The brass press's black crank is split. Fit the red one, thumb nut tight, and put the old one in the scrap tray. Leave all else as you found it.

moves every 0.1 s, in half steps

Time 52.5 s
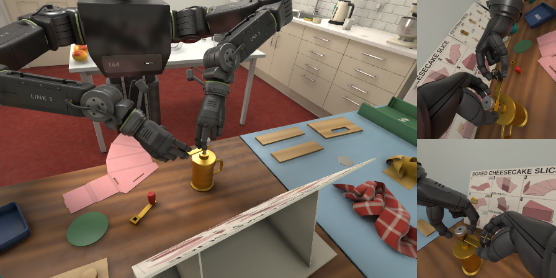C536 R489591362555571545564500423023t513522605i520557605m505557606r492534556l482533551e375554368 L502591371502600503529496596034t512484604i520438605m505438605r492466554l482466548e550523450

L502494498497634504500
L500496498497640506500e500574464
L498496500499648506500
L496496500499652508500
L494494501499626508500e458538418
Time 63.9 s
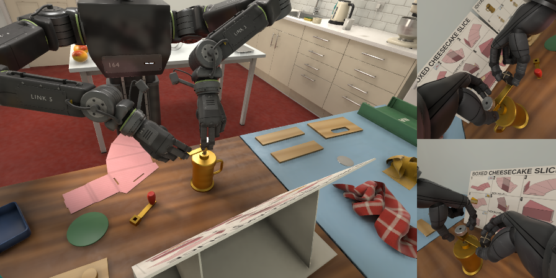C536 R489591362555571545563500423023t513522605i520557605m506557605r492534556l482533551e375554368 L502591370501600503487497599034t513484605i520438606m505438605r492466552l482467547e546519446

L502496504496638502500
L502496500495632505500r500500502l500500501
L502496498495632505500r500500502
L502496498497638504500l501500501
L500496500499646506500e487572443
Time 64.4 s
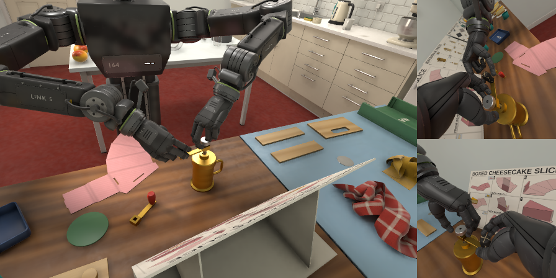C536 R489591362555571545563500423023t513522605i520557605m506557605r492534556l482533551e375554368 L503591370503600502571496570034t513484605i520438606m505437605r492466555l482467549e551530450

L496496500501652508500
L494496503501632508500
L492496503501590508500
L494496503
L496496502500518502500
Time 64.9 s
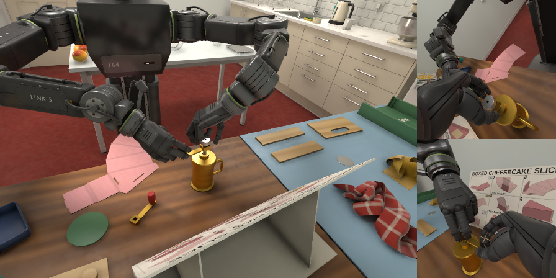C536 R489591362555571545564500423023t513522605i520557605m506557605r492534556l482533551e375554368 L503590370500600500600500500034t513484605i520438606m505437605r492466555l482467550e546539438

hold
hold
hold
L498500502500498500500t500494500i500506500m500505500
L498500502500496500500
L498500502500494500500i500506500m500505500
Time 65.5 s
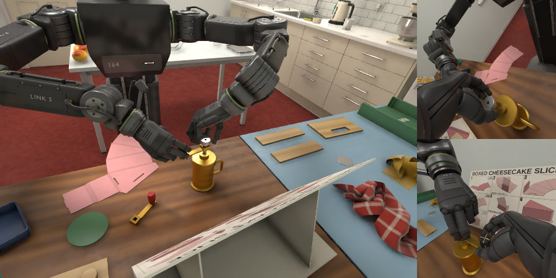C536 R489591362555571545564500423023t513522605i520557605m506557605r492534556l482533551e375554368 L503590370500600500600500498029t513482605i520441606m505440605r492466555l482467550e546539438

L498498502500494500500t500495500i500507500m500505500e500494502
L498498502500492500500t500495500i500506500m500505500e500492502
L498498502500488500500t500498500i500502499m500503500
L500498502500474500500t500494498i499504498m500502499
L500498502500456500500t501488497i499506498m500504498r500500498l500500498
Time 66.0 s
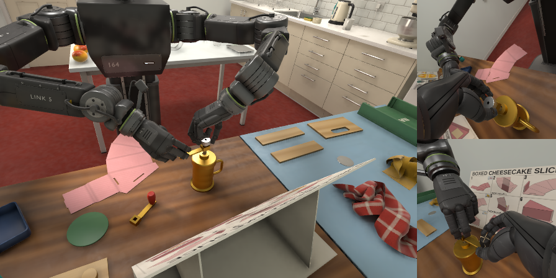C536 R489591362555571545564500423023t513522605i520557605m506557605r492534556l482533551e375554368 L503590370500600500600500506021t512478605i520446605m505444606r492466555l482467550e547538439

L500498502500422498500t502484495i498508498m500506497
L498498502500392498500m500507497r500500498e527460561
L498498502498372500500i498510497m500508497r500500498l501500498
L498498500496368500500r500500498
L496498502496370502500r500500498l500500498e498434531
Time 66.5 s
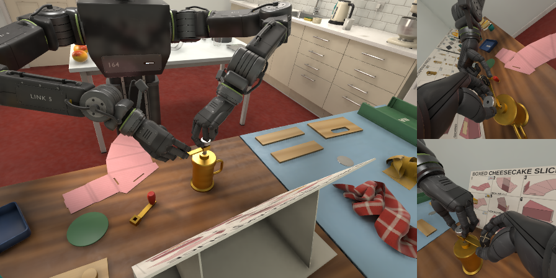C536 R488591362555571545564500423023t513522605i520557605m506557605r492534556l482533551e375554368 L503590370502600502573497568018t513476604i521446606m505444605r492466552l483467547e551530449

Rm499500500 L496498502496374502500r500500498l500500498e495460513
L496498500496374502500
L498498498494366503500r500500498l500500498
L498496496494356501500
Rm501500500 L498496496494350499500t503486496r500499498l500499498e442470418
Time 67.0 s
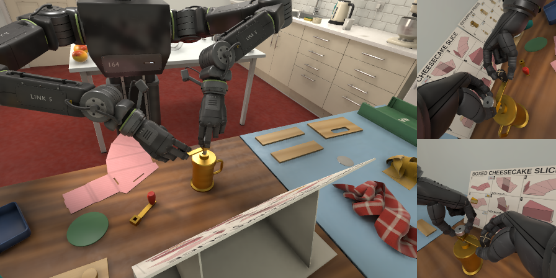C536 R489591362555571545564500423023t513522605i520557605m505557605r492534556l482533551e375554368 L503590370500600502494498600018t512476604i521446605m506445605r492466549l482467544e549524448

L498498496496350498500e412444402
L498498498498350496500e379414398
L500498500500350496500e351402401
L502498502499348494500r500499499l500499499e330406410
L502496502499364494500e340428427
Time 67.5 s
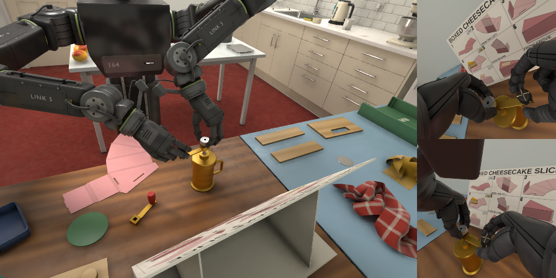C536 R489591362555571545564500423023t513522605i520557605m506558605r492534556l482533551e375554368 L503591370498600501412498547018t513477604i520447605m505445605r492465548l482466543e527509430

L500496502499406494500
hold
hold
hold
hold
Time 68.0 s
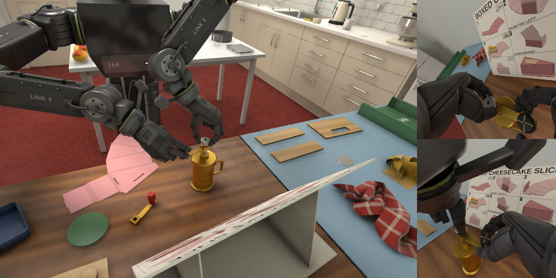C536 R489591362555571545564500423023t513522605i520557605m506558605r492534556l482533551e375554368 L503590370500600500400500508018t514477604i520447605m505445605r492464547l482465542e514504424

hold
L498498502500502500500t501490498i499505499m500504499
L500498502500508500500t500498500i500501500m500501500
L500498502500522500500t500501500i500499500m500499500e505494507
L500498502500540500500t500501500i500499500m500499500
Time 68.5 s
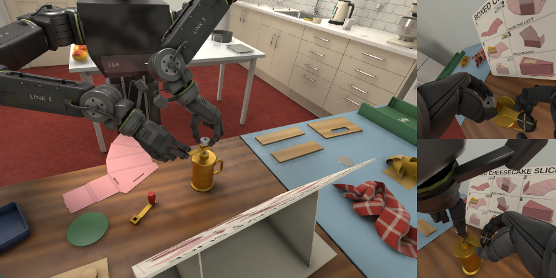C536 R488591362555571545564500423023t513522605i520557605m506558605r492534556l482533551e375554368 L503590370500600500401500512021t513478605i521446606m505444605r492464547l482465542e514503424

L498498502500570500500t500502500i500498500m500498500
L498500502500598502500t500502500i500497500m500497500e574506546
L497500504500620502500t500506500i500492500m500494500r500500501l500501502e620542562
L497500504500630502500t500504500r500503503l500501503e652584574
L498498504500632500500r500502505l500502505e655610584
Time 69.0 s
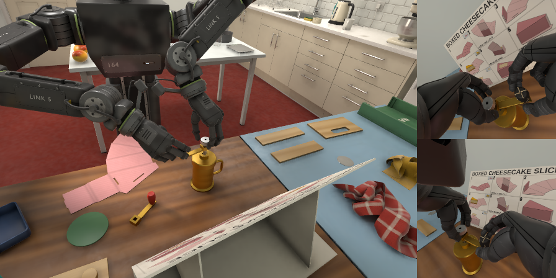C536 R488591362555571545564500423023t513522605i520557605m506558605r492534556l482533551e375554368 L502590370500600502428499569032t513483605i520439606m506439605r492465548l482466544e529507434

L502496504498632500500t499501500r500501503l500500503e634606591
L505496505498632500500r500500502l500500501
L505498505496634500500r500500502l500500501e572566576
L502498504496632502500r500500504l501501503e551556558
L502498502496630502500
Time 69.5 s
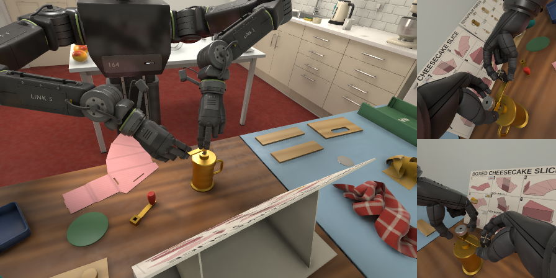C536 R489591362555571545564500423023t513522605i520557605m506557605r492534556l482533551e375554368 L502590370501600503510497599034t512484605i520437606m506437605r492467554l482467548e549522449

L504496500496630502500
L502496500497626504500
L500496498497596504500
L496496500497558506500
hold
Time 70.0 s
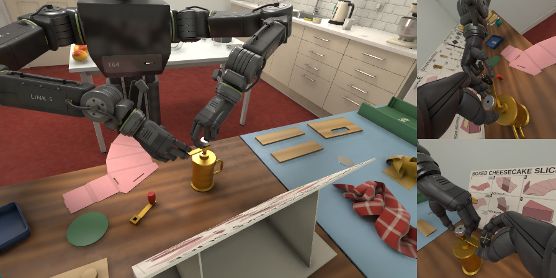C536 R489591362555571545563500423023t513522605i520557605m506557605r492534556l482533551e375554368 L503590370501600501574499567034t512484605i520437606m506437605r492466556l482467550e552532450

hold
hold
hold
hold
Lt500496500i499504500m500502500
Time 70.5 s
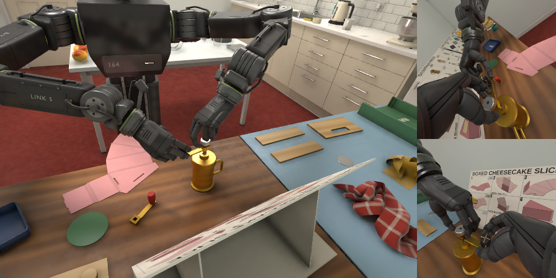C536 R489591362555571545564500423023t513522605i520557605m506557605r492534556l482533551e375554368 L503590370500600500577500564034t512484605i520437606m506437605r492466556l482467550e552533450

L498498502500496500500t500494500i499507500m500505500
Lt500494500
L500498502500494498500t500494500i500507500m500505500
L498500502500492498500t500495500i500507500m500505500
L498500500500486500500t500500499i500503500m500505500
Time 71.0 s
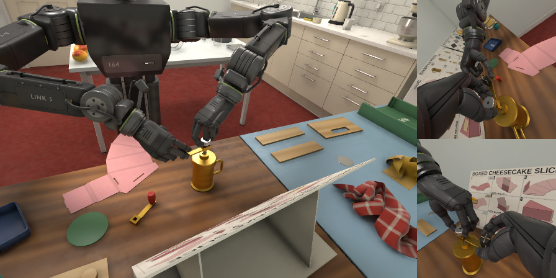C536 R489591362555571545564500423023t513522605i520557605m506557605r492534556l482533551e375554368 L503590370500600500575500566022t513478605i520445606m506443605r492466556l482467550e552533450

L498500500500474500500t500495499i500504499m500501500
L500500500500458500500t501488497i499505498m500503498r500500498l500500499
L498498502500432500500t502482495i499508497m499505497l500500498e491452507
L498498502500408500500m499506497r500500497
L496498502500392500500i499510497m500506498l501500498
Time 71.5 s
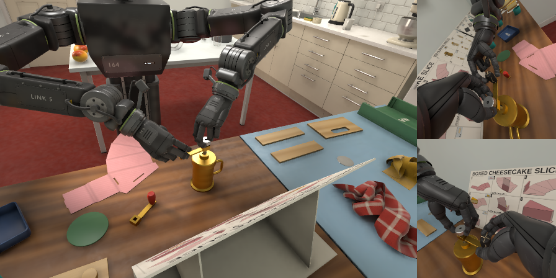C536 R489591362555571545564500423023t513522605i520557605m506558605r492534556l482533551e375554368 L503590370501600501549499587018t513476604i520446606m505445605r492466554l482467548e551527452

L496498500498382500500i498510497r500500498l501500498
L498496498496378500500r500500498
L500496496496384498500r500500498l500500498
L500492496496414498500e468482453
L498488498496450498500r500500498l500500498
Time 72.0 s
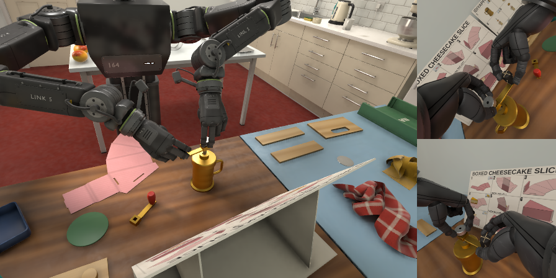C536 R489591362555571545564500423023t513522605i520557605m506558605r492534556l482533551e375554368 L503590370500600501476499597018t513476604i520446606m505444605r492467551l483467545e546521445

L498482500
L498480502
L498484502r499499498l500499499
L498490502
hold
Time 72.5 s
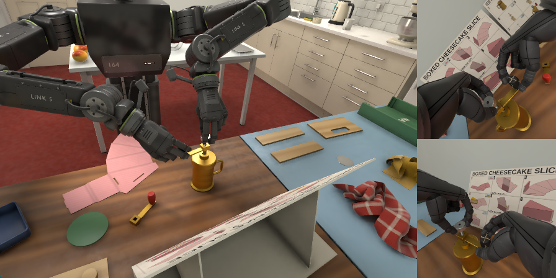C536 R489591362555571545564500423023t513522605i520557605m506557605r492534556l482533551e375554368 L503587370500600500467500594018t513476604i520446606m505444605r492466548l482466544e545519444

hold
hold
R498498502496500502500t500495500i500505500m500504500 L507478507500502500500
R496498500493500507500 L520458514500506500500
R496496500487500512500 L548444529500516500500
